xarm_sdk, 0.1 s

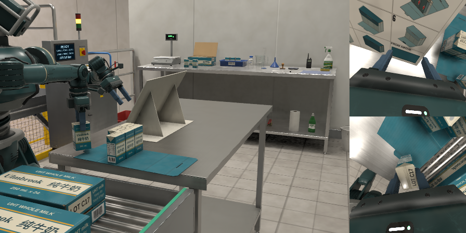R 397 -131 109, 0 0 -100, 59 -80 0, 40. L 488 169 158, 63 -11 -77, -17 -99 0, 78. Base. Camera 945 -1456 471, -13 96 -23, 99 14 0
right.set_servo_cartesian([397.0, -131.0, 109.1, 180.0, -0.2, 36.5])
right.set_gripper_position(309)
left.set_servo_cartesian([487.8, 169.0, 157.7, -179.7, -39.8, -10.0])
left.set_gripper_position(602)
base.move(0.0, 0.0, 0.0)

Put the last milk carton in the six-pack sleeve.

right.set_servo_cartesian([407.7, -142.6, 109.1, 180.0, -0.2, 43.5])
right.set_gripper_position(279)
left.set_servo_cartesian([487.9, 169.1, 157.7, -179.8, -39.8, -9.9])
